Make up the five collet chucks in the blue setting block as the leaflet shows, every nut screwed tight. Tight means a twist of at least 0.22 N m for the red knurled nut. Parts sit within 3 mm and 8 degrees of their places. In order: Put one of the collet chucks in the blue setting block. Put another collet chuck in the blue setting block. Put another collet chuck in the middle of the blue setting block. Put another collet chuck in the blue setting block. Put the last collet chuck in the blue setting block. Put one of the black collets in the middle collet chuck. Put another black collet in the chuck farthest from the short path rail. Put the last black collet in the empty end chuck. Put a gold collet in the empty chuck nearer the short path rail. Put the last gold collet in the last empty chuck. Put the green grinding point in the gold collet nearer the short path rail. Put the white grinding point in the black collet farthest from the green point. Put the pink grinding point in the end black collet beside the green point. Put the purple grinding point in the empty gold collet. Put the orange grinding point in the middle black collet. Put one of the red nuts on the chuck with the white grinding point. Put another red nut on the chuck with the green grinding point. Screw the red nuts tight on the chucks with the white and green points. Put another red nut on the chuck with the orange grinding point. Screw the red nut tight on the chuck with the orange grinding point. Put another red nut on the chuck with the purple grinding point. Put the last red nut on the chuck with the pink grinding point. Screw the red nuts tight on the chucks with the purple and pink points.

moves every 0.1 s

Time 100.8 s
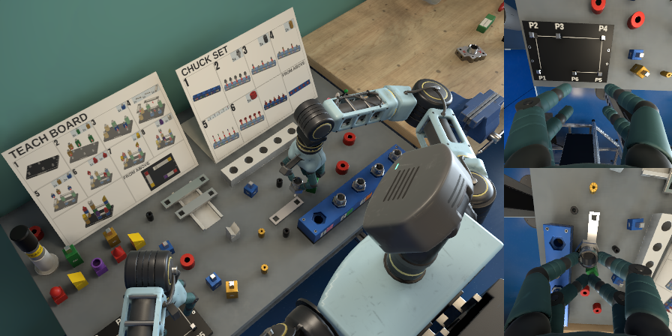C555 R534743410499600501427498569019t518483630i519518630m481505630r481495630e604704437 L458734324500600500575500566044t519530631i519470631m481470631r481530631e467679247

R546519468
R532524477
R518524487
R507516495
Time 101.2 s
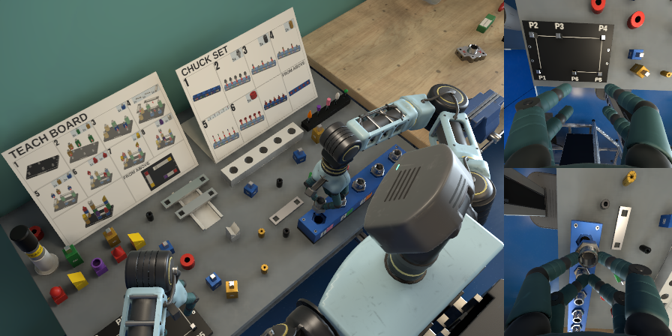C555 R546750401500600501427499569019t518483630i519518630m481505630r481495630e613707436 L459734323500600500575500566044t519530631i519470631m481470631r481530631e467679247

hold
hold
hold
R503504498499499500500
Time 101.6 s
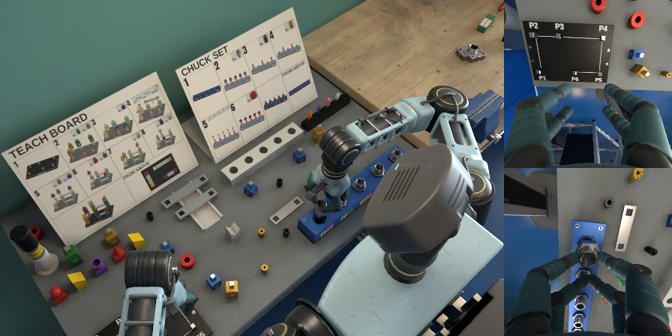C555 R547752401500600500427500569019t518483630i519518630m481505630r481495630e614708436 L458734324500600500575500566044t519530631i519470631m481470631r481530631e467679247

R504509498499498501500
R503515499
R502518500
R501518500
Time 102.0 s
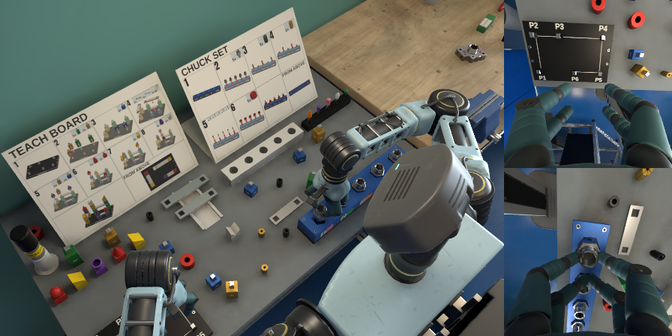C555 R547758401500600499426500567019t518483630i519518630m481505630r481495630e615710435 L458734324500600500575500566044t519530631i519470631m481470631r481530631e467679247

R502516499
R501512499
R501509499
R501506500
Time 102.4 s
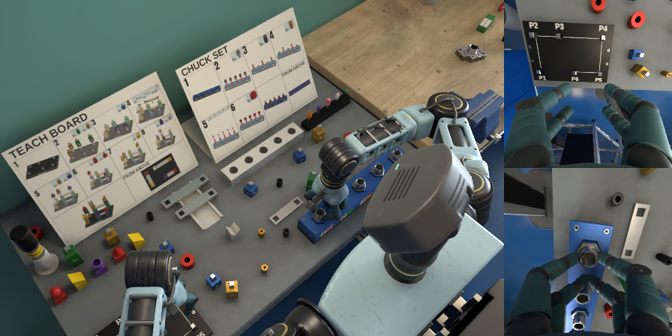C555 R547762401500600499426500567019t518483630i519518630m481505630r481495630e616712435 L458734324500600500575500566044t519530631i519470631m481470631r481530631e467679247

R502504499
hold
hold
hold
